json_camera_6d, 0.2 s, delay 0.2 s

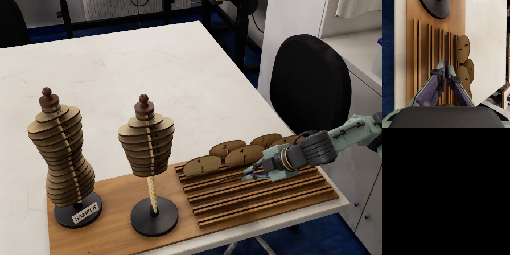R 166 130 1131, -54 33 78, -25 -94 22, 4. Base. Camera 950, 0 -78 -62
{"arm": {"position": [0.166, 0.130, 1.131], "rotation": [-0.805, 0.080, -0.587, -0.254, -0.942, 0.220], "gripper": 0.004}, "base": [0.000, 0.000, 0.000]}

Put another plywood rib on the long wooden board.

{"arm": {"position": [0.215, 0.101, 1.189], "rotation": [-0.842, -0.023, -0.539, -0.299, -0.811, 0.502], "gripper": 0.000}, "base": [0.000, 0.000, 0.000]}
